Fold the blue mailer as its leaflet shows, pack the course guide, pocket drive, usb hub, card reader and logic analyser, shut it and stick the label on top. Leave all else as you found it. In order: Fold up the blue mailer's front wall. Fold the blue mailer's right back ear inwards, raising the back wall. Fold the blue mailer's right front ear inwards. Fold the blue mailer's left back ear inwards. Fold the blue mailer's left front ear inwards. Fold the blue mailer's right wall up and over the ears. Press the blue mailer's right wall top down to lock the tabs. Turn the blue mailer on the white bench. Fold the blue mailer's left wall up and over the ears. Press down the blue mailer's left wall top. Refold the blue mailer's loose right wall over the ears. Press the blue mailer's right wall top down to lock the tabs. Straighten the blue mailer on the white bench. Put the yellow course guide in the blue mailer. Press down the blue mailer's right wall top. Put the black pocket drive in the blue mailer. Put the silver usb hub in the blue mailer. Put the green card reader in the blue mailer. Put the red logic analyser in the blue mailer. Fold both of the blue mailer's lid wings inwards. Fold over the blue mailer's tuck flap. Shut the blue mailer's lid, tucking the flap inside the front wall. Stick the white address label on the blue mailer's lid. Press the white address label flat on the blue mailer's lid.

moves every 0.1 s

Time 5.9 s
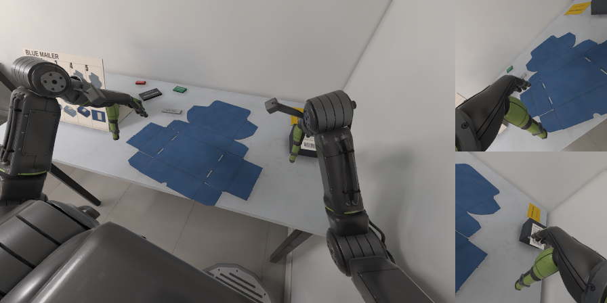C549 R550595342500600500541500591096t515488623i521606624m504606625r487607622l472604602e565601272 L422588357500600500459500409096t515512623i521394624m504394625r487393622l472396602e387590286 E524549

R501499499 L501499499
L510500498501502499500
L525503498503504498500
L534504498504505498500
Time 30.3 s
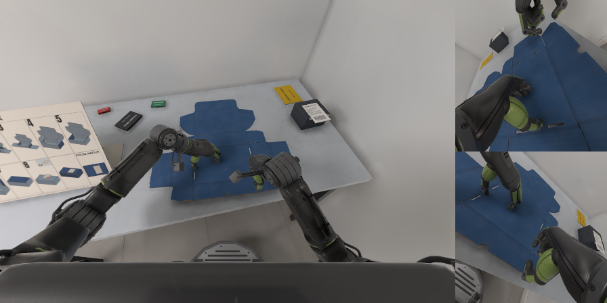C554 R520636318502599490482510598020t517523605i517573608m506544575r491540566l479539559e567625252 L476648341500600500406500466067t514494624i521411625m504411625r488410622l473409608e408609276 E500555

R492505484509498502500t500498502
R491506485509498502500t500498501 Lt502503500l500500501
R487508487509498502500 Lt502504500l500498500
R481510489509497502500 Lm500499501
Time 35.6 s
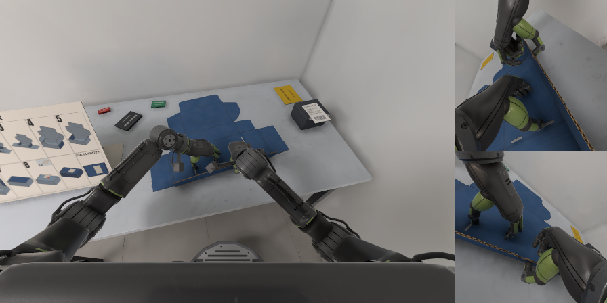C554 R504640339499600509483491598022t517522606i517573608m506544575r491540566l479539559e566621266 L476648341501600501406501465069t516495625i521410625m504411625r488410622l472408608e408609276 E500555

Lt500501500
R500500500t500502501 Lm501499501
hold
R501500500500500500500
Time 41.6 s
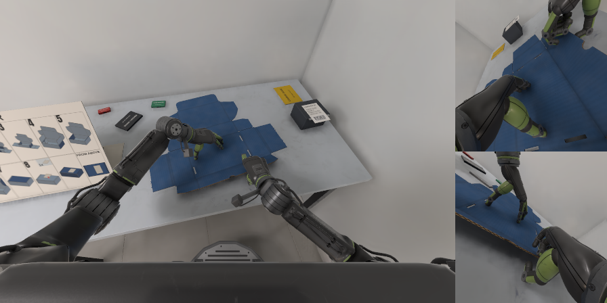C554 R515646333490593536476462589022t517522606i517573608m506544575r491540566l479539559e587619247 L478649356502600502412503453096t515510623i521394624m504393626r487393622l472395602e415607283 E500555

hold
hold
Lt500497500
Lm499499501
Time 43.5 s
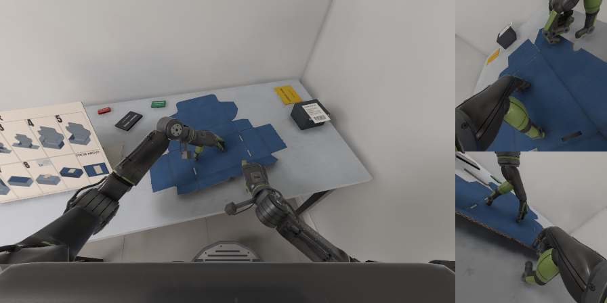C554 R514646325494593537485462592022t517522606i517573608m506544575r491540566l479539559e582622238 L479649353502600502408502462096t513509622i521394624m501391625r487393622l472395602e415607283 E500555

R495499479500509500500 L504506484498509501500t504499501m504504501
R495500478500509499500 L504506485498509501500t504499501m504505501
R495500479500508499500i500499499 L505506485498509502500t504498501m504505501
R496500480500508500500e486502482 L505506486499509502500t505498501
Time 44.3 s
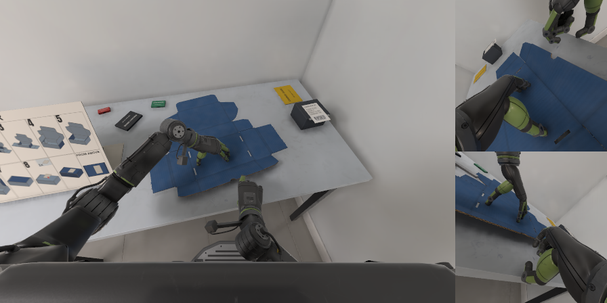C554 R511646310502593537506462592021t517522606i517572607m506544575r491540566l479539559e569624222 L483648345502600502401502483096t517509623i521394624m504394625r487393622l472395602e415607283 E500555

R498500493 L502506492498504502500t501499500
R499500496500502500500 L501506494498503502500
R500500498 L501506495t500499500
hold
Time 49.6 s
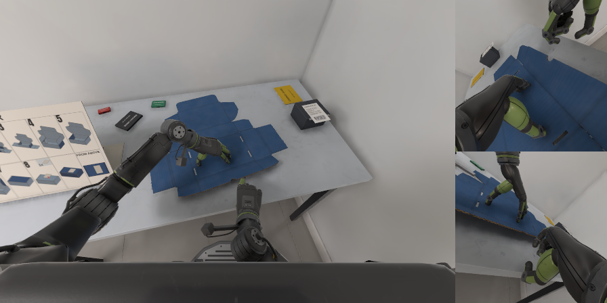C554 R511646308504593537510463592021t517522606i517572607m506544575r491540566l479539559e567624220 L483648343502600501401502487096t515509623i521394624m504393625r487393622l472395602e415607283 E500555

R504495511501492500500 L500496497
R508492522502485500500 L499488499499500502500
R510489528503482500500 L496488510499495501500t500502501m500501500
R509490528502483500500e537492535 L492494518499489501500t500504500
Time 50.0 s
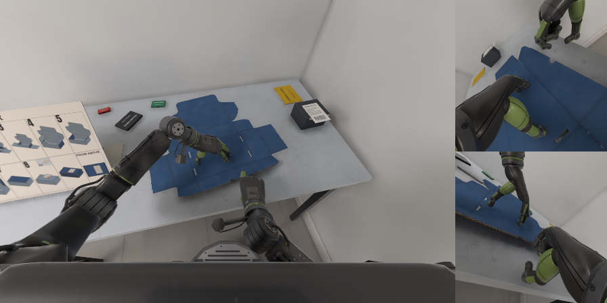C554 R513643315497592540494460592021t517522606i517572607m506544575r491540566l479539559e576623228 L482645344501600500401501484096t515509623i521394624m506393626r487393622l472395602e414606284 E500555

R508495523502487501500 L490498522500486501500m498501500
R508501518502491501500 L490498523500486500500
R507503515501492500500 L490498522500486500500
R507503514501493500500 L492498520501487500500
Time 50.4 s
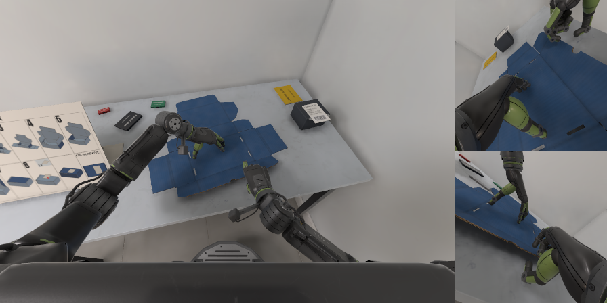C554 R515643324491591540479459588021t517522606i517572607m506544575r491540566l479539559e587619238 L478645354500600499407500464096t515512623i521394624m504394626r487393622l472395602e415605286 E500555

R505505511501496501500 L495503512501492500500
R503507507501498501500 L498506503
R502509505500498500500 L500508498
R501508505 L500508498
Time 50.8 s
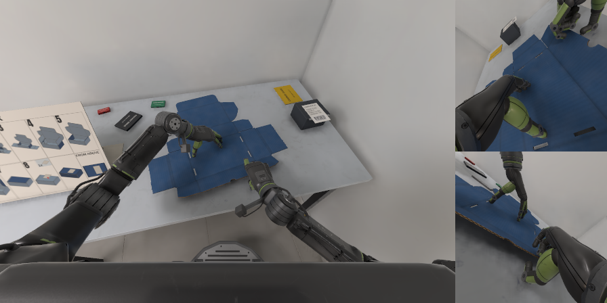C554 R517646328488591541475458587021t517522606i517572607m506544575r491540566l479539559e590618240 L477648357501600500409500458096t515512623i521394624m504394626r487393622l472395602e415605285 E500555

R499504506 L500508499
R497500509 L500508499m500499500
R496499511 L500508498m500499500
R496499510
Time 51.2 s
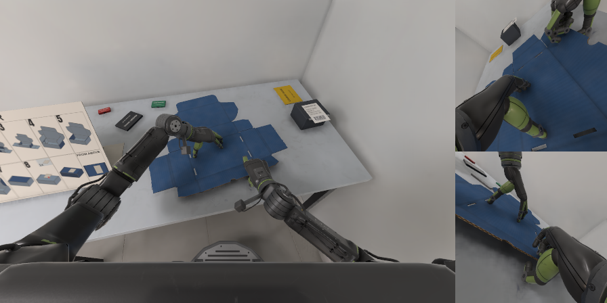C554 R516648333488591541474458587021t517522606i517572607m506544575r491540566l479539559e588619244 L477649358502600502409503458096t515512623i521394624m504395625r487393622l472395602e416606286 E500555

R497497509 Lm500498500
R497495507499500500500
R498492505498500499500
R498490504497500499500 Lm499497501
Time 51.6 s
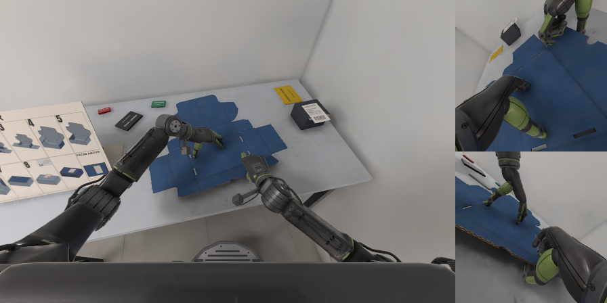C554 R515646335489591539474459588021t517522606i517572607m506544575r491540566l479539559e587619248 L477649358502600502410503458096t515512623i521394624m504395625r487393622l472395602e416606285 E500555

R498490505497500499500
R498490506497500499500 L499506498498500502500
R498491507497500499500e500497517 Lm499496501
R498491507497500499500
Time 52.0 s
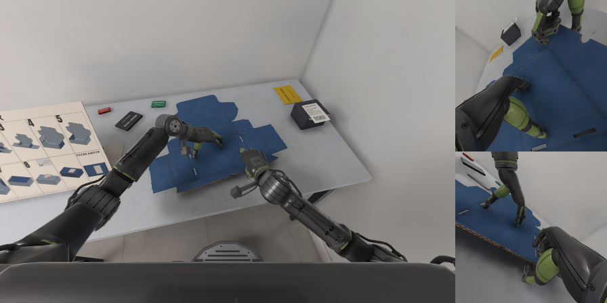C554 R514642338490593535474464589022t516521606i517572607m506544575r491540566l479539559e586618254 L477649358502600502410503457096t515512623i521394624m504395625r487393622l472395602e416606285 E500555

R497491508497500499500 Lt500499500
R496492508497500500500
R496493509497500500500 Lt500498500
R496493509497500499500 Lt501496500
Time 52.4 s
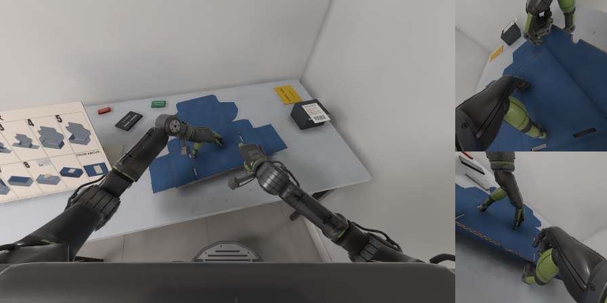C554 R513640341491595531473468591022t516521607i517572607m506544575r491540566l479539559e585617260 L477649358502600502410503457096t515512622i521394624m504392625r487393622l472395602e416606285 E500555

R496494510497500499500 Lt501496501
R495495509497500499500 Lm500501500
R495496510497500499500
R495497511497500499500 Lm500502501
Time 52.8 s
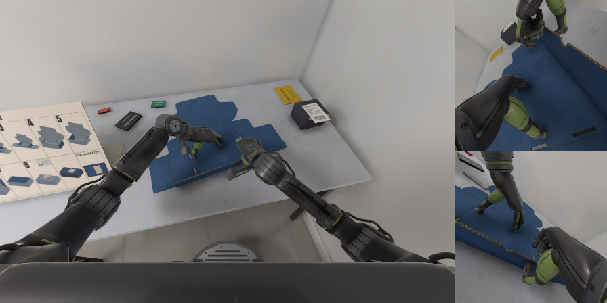C554 R511638345492596527473472592023t516520607i517572607m506544575r491540566l479539559e582617266 L477649358502600501410502457096t515511623i521394624m503391625r487393622l472395602e416606285 E500555

R495498511497500499500t502502499
R495498510497500499500 Lm501503501
R496498506498500500500 Lm501504501
R498499503 Lm501505501
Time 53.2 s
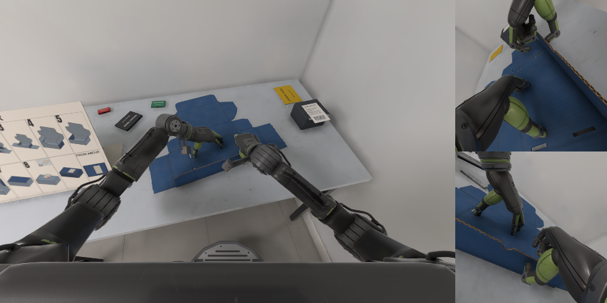C554 R509638348493597523472476593023t516520607i517572607m506544575r491540566l479539559e579616270 L477649358502600501410502457096t515511623i521394624m503391625r487393622l472395602e416606285 E500555

hold
Lm501506502
Rt502503499
Lm502507502
Lt500497500
Lm502508502
hold
Lm502509502
Rt501503499
Lm502510502
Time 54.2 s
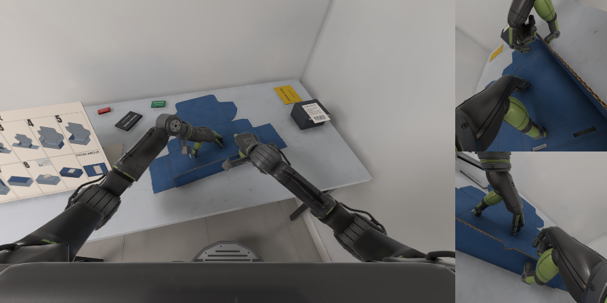C554 R509638349493597523472476593022t517521607i517572607m506544575r491540566l479539559e579616270 L477649358502600502410502457096t516510622i521394624m504392625r487393622l472395602e416606285 E500555

hold
Rt501504499 Lm502511502
Lt499498501
hold
Lm502511502
Rt501504498
R498500503499500500500 Lt500497501
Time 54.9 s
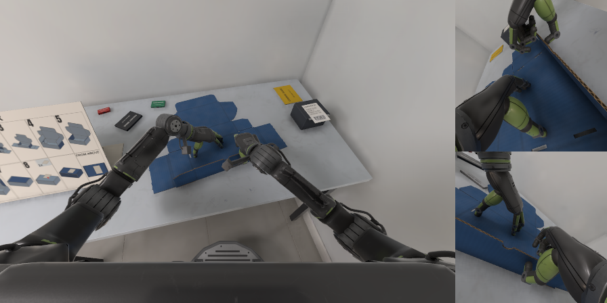C554 R509638349493597523472476593022t517521606i517572607m506544575r491540566l479539559e579616270 L477649358502600502410503457096t515510623i521394624m504393625r487393622l472395602e416606285 E500555

R497500507498500499500 Lt499497500
R496500510497500499500t501503499 Lm501510502
R495501510497500499500 Lt500498500
R496502510497501499500 Lt500497501
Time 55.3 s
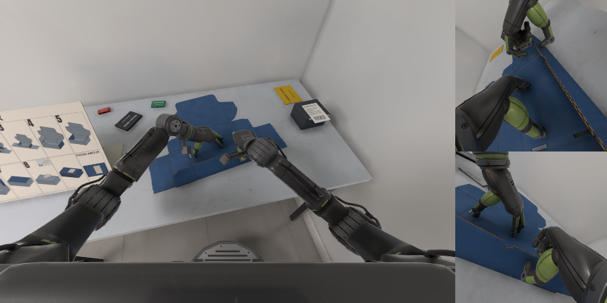C554 R508639352495598518472481594021t517522606i517572607m506544575r491540566l479539559e576615274 L477649358502600502410503457096t515510622i521394624m504393625r487393622l472395602e416606285 E500555

R496503510496501499500
R496505509496500499500
R497505509497500499500 Lm501510502
R497506509497500499500t500502500
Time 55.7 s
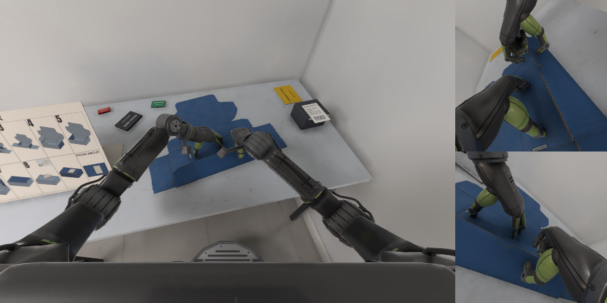C554 R506641356496599513472486595021t517522606i517572607m506544575r491540566l479539559e573614278 L477649358502600502410503457096t515510623i521394624m504393625r487393622l472395602e416606285 E500555

R496506509496500499500
R497508508496500499500t499502500 Lt500498500
R498509507497500499500
R498509507497500499500 Lt501498500m501510501
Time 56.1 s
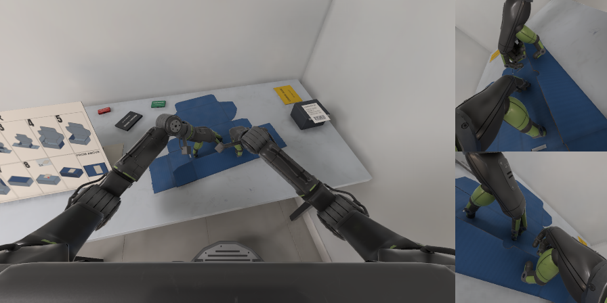C554 R505643359497600508471492595021t516522605i517572607m506544575r491540566l479539559e570613282 L477648358502600502410503457096t515509623i521394624m504396626r487393622l472395602e416606286 E500555

R498511507496500498500t500501501 Lt501501500
R499510505 Lm501506501
Lt501500500
R501508501t501501502 Lt501499500m501503501
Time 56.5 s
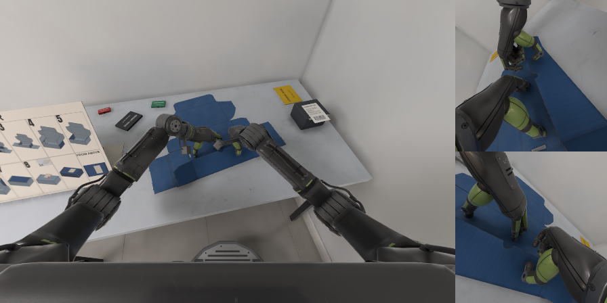C554 R505644361499600505471495596021t516522605i517572607m506544575r491540566l479539559e568612284 L477649358502600502410503457096t515509623i521394624m504398625r487393622l472395602e416606286 E500555

Rt501500503 Lm501502501
Lm501502501
Lt502499501m502501501
Rt501500503 Lm502500501
Rt501500504
Lt502500500m501499501
Rt502500504 Lt502500500m501498501
Lm501498501
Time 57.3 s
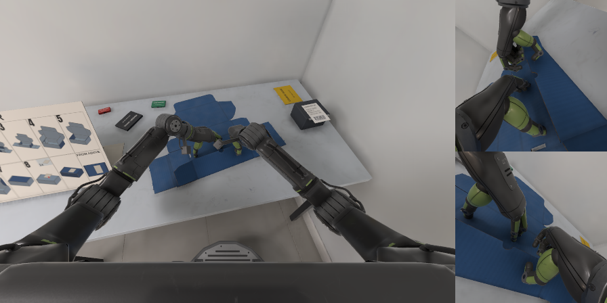C554 R505644361499600505471495596022t516521606i517572607m506544575r491540566l479539559e568611285 L477648358502600502410503457096t516508623i521394624m504397626r487393622l472395602e416606286 E500555

R502508499500501500500 Lm501497501
R504502494502501501500
R506496489505500502500 Lm501496500
R508491483508500502500t502500503
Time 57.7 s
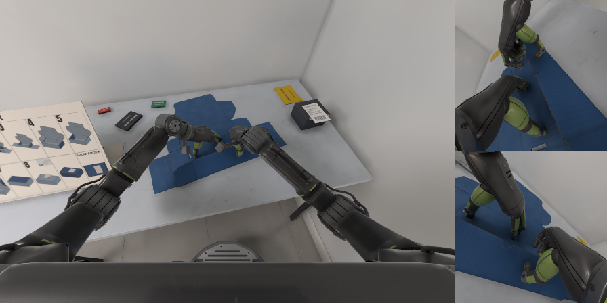C554 R506642358497599510472490595022t517521609i517572607m506544575r491540566l479539559e570613281 L477648358502600502410503457096t517508623i521394624m505397626r487393622l472395602e416606285 E500555

R510488479509500503500t502500501 Lm500495500
R511490476509500503500e522506476 Lm500494500
R511493476509500503500t501501499 Lm500493500
R509496478509500502500t500501498 Lm500493499
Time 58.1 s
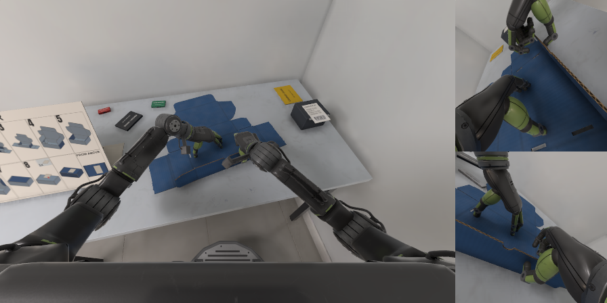C554 R510638349493597523472476593022t518521609i517572607m506544575r491540566l479539559e579615272 L477648358502600502410503457096t516508623i521394624m505396626r487393622l472395602e416606285 E500555

R507499480507500502500t499501498 Lt500501500m499492499
R506502482506500502500t498500498
R506503485506500502500
R504502491
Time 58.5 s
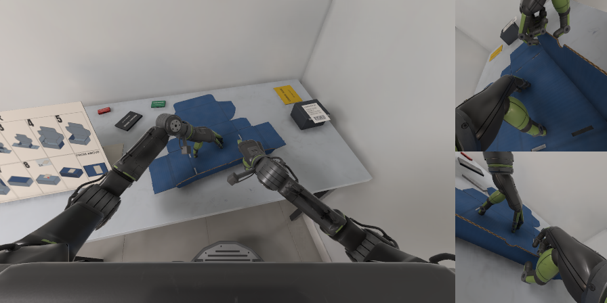C554 R512638342490594532473467590021t517522607i517572607m506544575r491540566l479539559e584617261 L477649358501600501410502457096t516508623i521394624m504391625r487393622l472395602e416606285 E500555

Lm499498500
Lt501500500
Lm500499500
R500499499
Lm499500501
hold
Lm499501501
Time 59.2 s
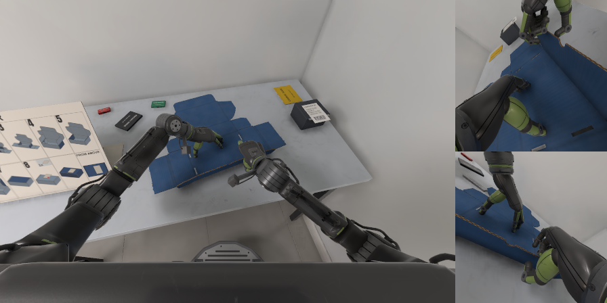C554 R512638342490594532473467590021t517522607i517572607m506544575r491540566l479539559e584617260 L477649358502600501409502458096t516509623i521394624m504392625r487393622l472395602e416606285 E500555

hold
Lm500502501
hold
hold
Lm499503501
hold
hold
hold
Lm500504501
hold
hold
Lm500505501
hold
hold
hold
Lm499506502
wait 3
Lm500506502
Lm500507502
Lt500499500
hold
hold
L498507497m500507501
hold
hold
Lm500508502
